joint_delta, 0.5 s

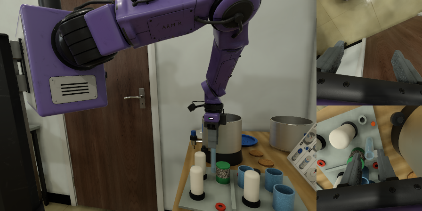R joints 110 47 40 102 82 62 -85, 484 -269 128, 0 0 -100, 91 41 0, 32. L joints 149 110 46 136 -35 -146 90, 325 385 313, 0 0 -100, 0 100 0, 94. Torso joints 844. Base. Camera -81 -647 398, 62 77 -17, 77 -64 -6

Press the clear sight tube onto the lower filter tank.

R453483503472493463522500 B500500500
